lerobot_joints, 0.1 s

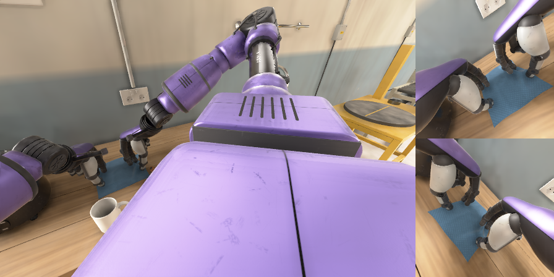R joints 1 115 -21 133 46 -39 92, 589 -600 877, 4 10 -99, 95 -31 1, 46, tips 26 45 218, 41 116 219, 11 118 219, -17 71 113, -38 68 102. L joints 88 -20 -92 62 58 -51 49, 690 -473 880, 0 -15 -99, -70 71 -11, 48, tips 27 -47 217, 41 -121 220, 11 -121 219, -17 -70 115, -37 -68 104. Torso joints 399. Camera 85 -85 1454, 22 -80 -56, -96 -28 1
{"right_j1.pos": 1.3, "right_j2.pos": 114.6, "right_j3.pos": -20.7, "right_j4.pos": 132.9, "right_j5.pos": 45.8, "right_j6.pos": -38.7, "right_j7.pos": 91.7, "right_grip.pos": 27, "right_thumb_x.pos": 26.4, "right_thumb_y.pos": 45.2, "right_thumb_z.pos": 217.7, "right_index_x.pos": 41.3, "right_index_y.pos": 116.2, "right_index_z.pos": 218.9, "right_middle_x.pos": 10.8, "right_middle_y.pos": 118.1, "right_middle_z.pos": 218.6, "right_ring_x.pos": -17.2, "right_ring_y.pos": 70.6, "right_ring_z.pos": 113.0, "right_little_x.pos": -37.5, "right_little_y.pos": 68.4, "right_little_z.pos": 102.2, "left_j1.pos": 88.2, "left_j2.pos": -20.0, "left_j3.pos": -91.7, "left_j4.pos": 62.4, "left_j5.pos": 57.8, "left_j6.pos": -51.3, "left_j7.pos": 49.2, "left_grip.pos": 29, "left_thumb_x.pos": 26.5, "left_thumb_y.pos": -46.5, "left_thumb_z.pos": 217.4, "left_index_x.pos": 41.3, "left_index_y.pos": -120.7, "left_index_z.pos": 219.6, "left_middle_x.pos": 10.6, "left_middle_y.pos": -121.4, "left_middle_z.pos": 219.1, "left_ring_x.pos": -17.2, "left_ring_y.pos": -70.4, "left_ring_z.pos": 115.3, "left_little_x.pos": -37.5, "left_little_y.pos": -68.3, "left_little_z.pos": 104.1, "t1.pos": 398.7}

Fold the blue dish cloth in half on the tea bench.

{"right_j1.pos": 1.1, "right_j2.pos": 114.5, "right_j3.pos": -20.8, "right_j4.pos": 132.8, "right_j5.pos": 45.8, "right_j6.pos": -38.6, "right_j7.pos": 91.7, "right_grip.pos": 28, "right_thumb_x.pos": 26.5, "right_thumb_y.pos": 44.3, "right_thumb_z.pos": 218.0, "right_index_x.pos": 41.3, "right_index_y.pos": 116.0, "right_index_z.pos": 218.9, "right_middle_x.pos": 10.8, "right_middle_y.pos": 118.0, "right_middle_z.pos": 219.6, "right_ring_x.pos": -17.3, "right_ring_y.pos": 70.7, "right_ring_z.pos": 113.4, "right_little_x.pos": -36.3, "right_little_y.pos": 68.3, "right_little_z.pos": 101.8, "left_j1.pos": 88.7, "left_j2.pos": -19.9, "left_j3.pos": -92.4, "left_j4.pos": 65.1, "left_j5.pos": 55.0, "left_j6.pos": -55.8, "left_j7.pos": 56.9, "left_grip.pos": 32, "left_thumb_x.pos": 25.5, "left_thumb_y.pos": -40.5, "left_thumb_z.pos": 218.4, "left_index_x.pos": 41.3, "left_index_y.pos": -120.5, "left_index_z.pos": 219.9, "left_middle_x.pos": 10.6, "left_middle_y.pos": -121.6, "left_middle_z.pos": 219.1, "left_ring_x.pos": -17.3, "left_ring_y.pos": -70.5, "left_ring_z.pos": 115.3, "left_little_x.pos": -37.4, "left_little_y.pos": -68.7, "left_little_z.pos": 104.3, "t1.pos": 398.4}
